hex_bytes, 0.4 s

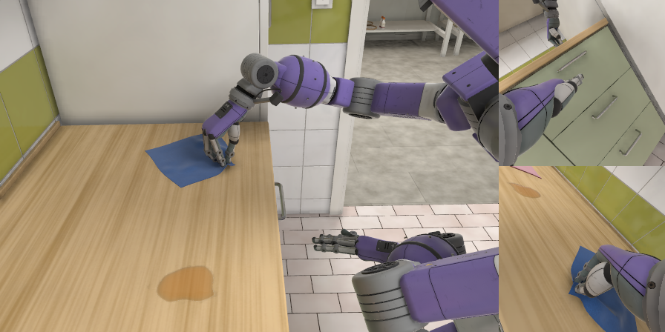R -71 523 843, -1 100 0, -88 -1 -47, 0, tips 14 37 125, 22 51 126, 4 50 126, -12 47 122. L 222 735 701, -43 88 18, 82 47 -33, 28, tips 55 -104 75, 26 -140 101, 5 -154 102, -18 -145 97. Camera 1418, -1 54 84, 100 2 0

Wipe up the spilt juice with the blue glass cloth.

800800800800800800FFF7FF8087F3800800800800800800800800800800800800800800800B62800800800800800800800800800800800800
